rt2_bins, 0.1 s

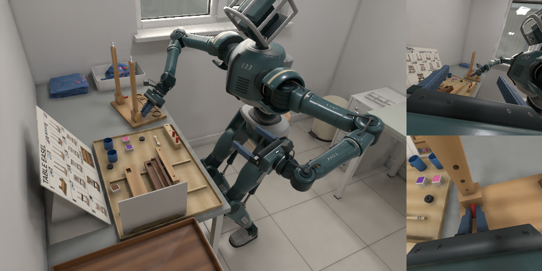R 482 -240 46, 69 15 -70, 21 -98 0, 10. L 302 380 302, 34 -93 14, -94 -35 0, 110. Base. Camera 779 981 876, -37 -70 -61, -90 42 6

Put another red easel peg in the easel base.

0 128 128 128 128 128 128 255 128 128 128 128 128 128 0 128 128 128
